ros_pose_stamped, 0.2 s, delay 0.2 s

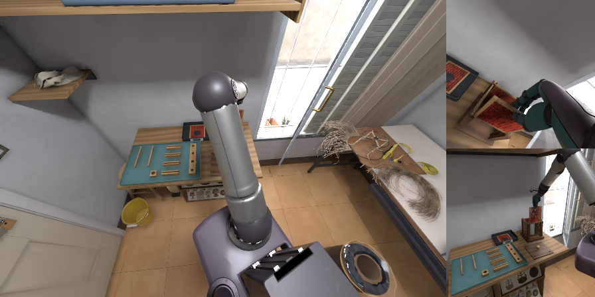R 624 -270 357, 5 -4 -100, 88 -48 6, 1, tips 16 38 124, 24 54 126, 7 55 125, -10 43 56, -22 42 51. Camera 9 118 912, 54 -28 -79, -46 -89 0
pose: {position: {x: 0.6239, y: -0.2703, z: 0.3573}, orientation: {x: 0.860, y: 0.509, z: 0.009, w: 0.030}}
gripper: {position: 0.0008}
thumb: {thumb_x: 0.0157, thumb_y: 0.0384, thumb_z: 0.1242}
index: {index_x: 0.0240, index_y: 0.0538, index_z: 0.1257}
middle: {middle_x: 0.0067, middle_y: 0.0546, middle_z: 0.1255}
ring: {ring_x: -0.0099, ring_y: 0.0431, ring_z: 0.0561}
little: {little_x: -0.0219, little_y: 0.0419, little_z: 0.0506}

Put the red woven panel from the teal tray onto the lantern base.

pose: {position: {x: 0.6242, y: -0.2699, z: 0.3501}, orientation: {x: 0.860, y: 0.509, z: 0.009, w: 0.030}}
gripper: {position: 0.0000}
thumb: {thumb_x: 0.0192, thumb_y: 0.0554, thumb_z: 0.1181}
index: {index_x: 0.0219, index_y: 0.0443, index_z: 0.1219}
middle: {middle_x: 0.0055, middle_y: 0.0466, middle_z: 0.1214}
ring: {ring_x: -0.0100, ring_y: 0.0433, ring_z: 0.0561}
little: {little_x: -0.0212, little_y: 0.0410, little_z: 0.0509}
